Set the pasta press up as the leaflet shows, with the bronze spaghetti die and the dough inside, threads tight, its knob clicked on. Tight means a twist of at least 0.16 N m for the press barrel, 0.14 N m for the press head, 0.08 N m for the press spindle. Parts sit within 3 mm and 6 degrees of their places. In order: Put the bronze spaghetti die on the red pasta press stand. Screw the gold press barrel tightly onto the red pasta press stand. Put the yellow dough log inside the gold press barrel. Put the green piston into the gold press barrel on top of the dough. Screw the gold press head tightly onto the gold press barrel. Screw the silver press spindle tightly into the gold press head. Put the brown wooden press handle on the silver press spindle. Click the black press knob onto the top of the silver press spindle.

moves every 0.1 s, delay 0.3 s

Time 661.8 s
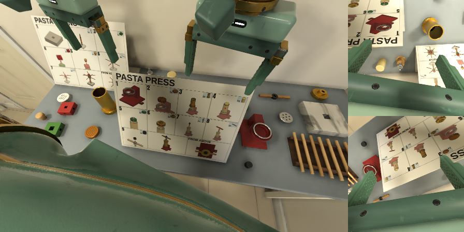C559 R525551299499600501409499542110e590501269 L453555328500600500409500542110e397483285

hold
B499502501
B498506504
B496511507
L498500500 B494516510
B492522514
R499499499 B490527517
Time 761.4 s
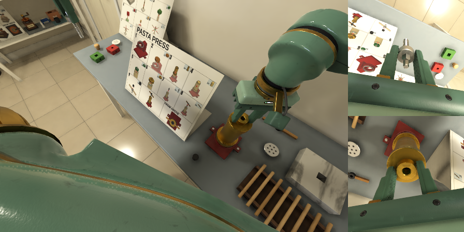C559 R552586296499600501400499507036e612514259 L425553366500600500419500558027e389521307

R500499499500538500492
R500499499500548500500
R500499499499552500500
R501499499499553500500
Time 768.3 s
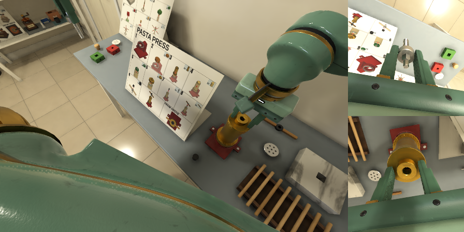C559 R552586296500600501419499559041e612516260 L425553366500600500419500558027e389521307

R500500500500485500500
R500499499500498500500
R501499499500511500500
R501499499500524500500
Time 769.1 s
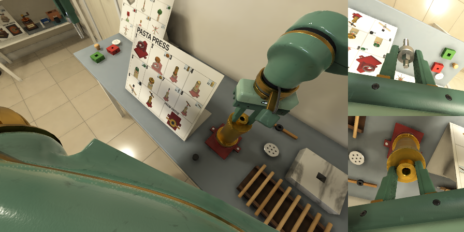C559 R552587296499600501405499531031e612514259 L425553366500600500419500558027e389521307

R501499499500554500500
R501499499500555500500
R501499499500555500500
R501499499500554500500
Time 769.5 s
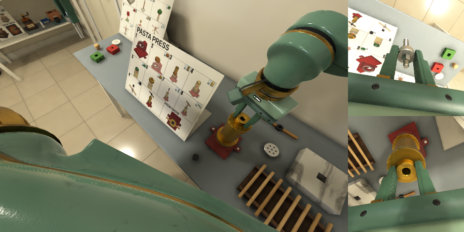C559 R552586296500600501446499584031e613518260 L425553366500600500419500558027e389521307

R501499498500555500500
R501499498500555500500
R501499498500554500500
R501499498500554500500
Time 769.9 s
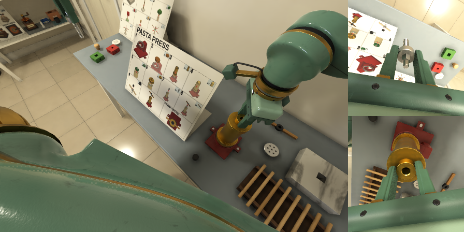C559 R551587296501600501535499594031e613522260 L425553366500600500419500558027e389521307

R501499498500554500500e502515500
R501499498500553500500
R501499498500554500500
R501499498500554500500
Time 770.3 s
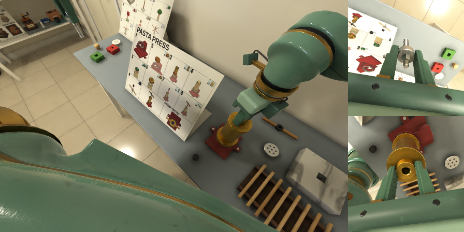C559 R551587296501600500588499547031e614527260 L425553366500600500419500558027e389521307

R501499498500554500500
R501499498500554500500
R501499498500554500500
R501499498500553501500
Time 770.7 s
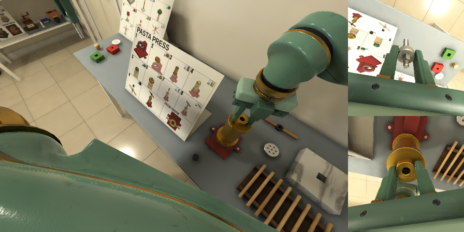C559 R551587297501600499594499467031e615533260 L425553366500600500419500558027e389521306

R501499498500554501500
R501499498500554500500
R501499498500554500500
R501499498500554500500e497519500
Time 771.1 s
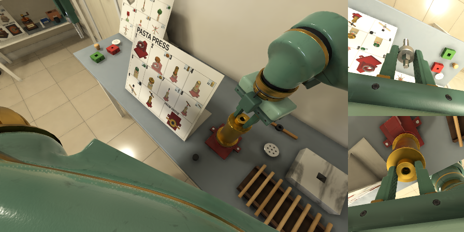C559 R552587297500600499532499405031e614539260 L425553366500600500419500558027e389521306

R501499498500554500500
R501499498500552500500
R501499498500543500500
R501499498500530501500
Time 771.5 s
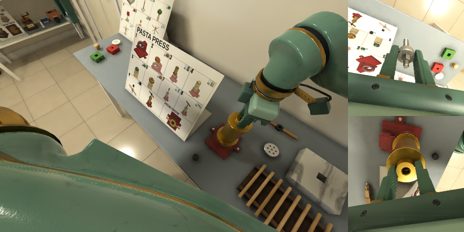C559 R552587297499600500461499408031e613546261 L425553366500600500419500558027e389521306

R501499498500516501500
R501499498499506500500
hold
hold
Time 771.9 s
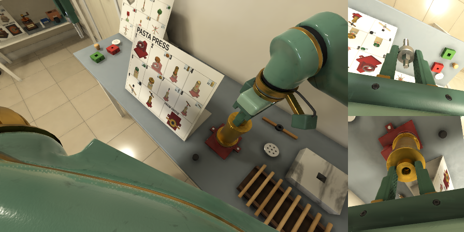C559 R552587297499600501413499451031e612552261 L425553366500600500419500558027e389521307

R500499499500500500500
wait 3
R501499499500499500515
R501499498500497500510
R501499498500489500500
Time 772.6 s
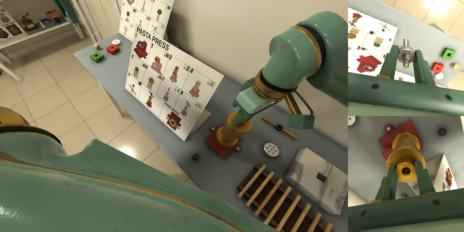C559 R552587297499600500411499454031e611552261 L425553366500600500419500558027e389521307

R500500499500479500500
R500500500500466500500
R500500500500456500500
R500499499500452500500
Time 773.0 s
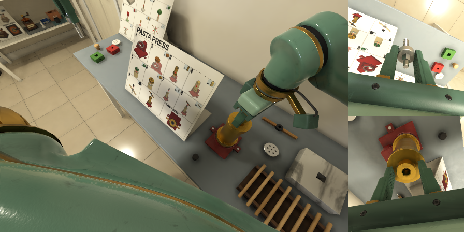C559 R552587297499600500417499444041e612551261 L425553366500600500419500558027e389521307

R500499499500451500500
R500499499500452500500
R500499500500452500500
R500499500500451500500
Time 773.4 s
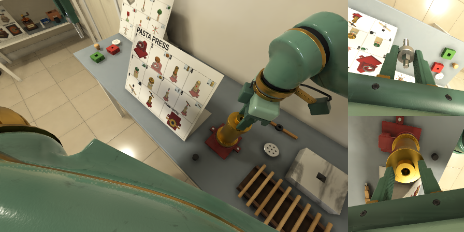C559 R552587297499600499461499408041e613546261 L425553366500600500419500558027e389521307

R500499499500451500500
R500500499500452500500
R500500499500452500500
R500499500500451500500
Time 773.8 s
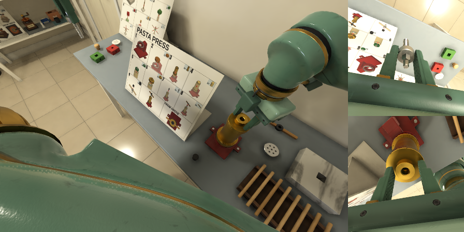C559 R552587297500600499534499406041e614539261 L425553366500600500419500558027e389521307

R500499500500453501500
R500499499500462501500
R500499499500473500482
R500499499500486500500
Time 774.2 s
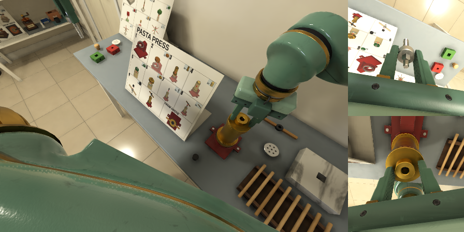C559 R551587297501600499593499463041e614533261 L425553366500600500419500558027e389521307

R500500500500498500500
R501500499500509500500
R501500499501520500500e500509500
R501500499500532500500
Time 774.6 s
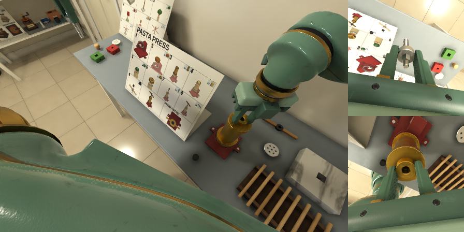C559 R551587297501600499600499496031e615530260 L425553366500600500419500558027e389521307

R501499499500541500500
R501499499500544500500
R501499499500544500500
R502499499500537500500
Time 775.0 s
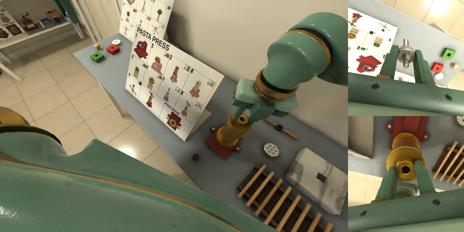C559 R551587297501600499592499461031e615533260 L425553366500600500419500558027e390521307

R502499499500530500500
R502499499500527500500
R502499499500526500500
R502500499500526500500
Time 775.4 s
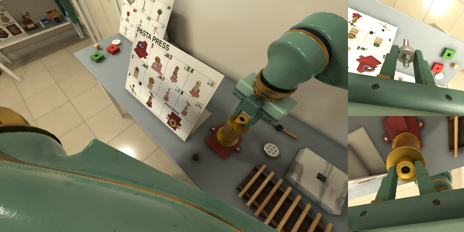C559 R551587297500600499555499416031e615537261 L425553366500600500419500558027e390521307

R502500499500526499500
R502500498500527499500
R502500498500527500500
R502500498500526500500
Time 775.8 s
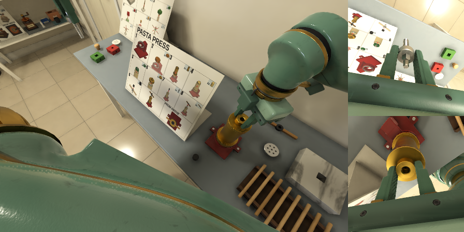C559 R552587297499600499519499402031e614540261 L425553366500600500419500558027e390521307

R502500498500526500500
R502500498500527500500
R502500498500526500500
R502500498499520500500
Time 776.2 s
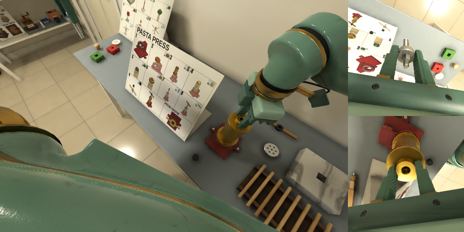C559 R552587297499600500481499402031e614543261 L425553366500600500419500558027e389521307

R500499499500497500500
hold
hold
hold
